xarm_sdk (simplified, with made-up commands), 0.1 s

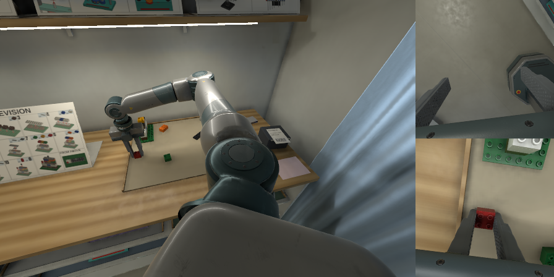R 566 -464 24, 0 0 -100, -83 -56 0, 31. L 494 490 425, 0 0 -100, 0 -100 0, 128. Base. Head -72 41. Camera 79 -80 579, 23 -72 -66, -95 -30 0
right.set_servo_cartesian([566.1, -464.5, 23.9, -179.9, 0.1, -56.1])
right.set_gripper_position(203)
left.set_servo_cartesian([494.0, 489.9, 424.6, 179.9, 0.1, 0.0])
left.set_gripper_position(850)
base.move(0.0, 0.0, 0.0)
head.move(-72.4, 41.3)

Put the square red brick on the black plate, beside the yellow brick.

right.set_servo_cartesian([566.2, -465.2, 26.1, -179.9, 0.1, -56.1])
right.set_gripper_position(142)
left.set_servo_cartesian([494.7, 489.5, 424.4, 179.9, 0.2, 0.0])
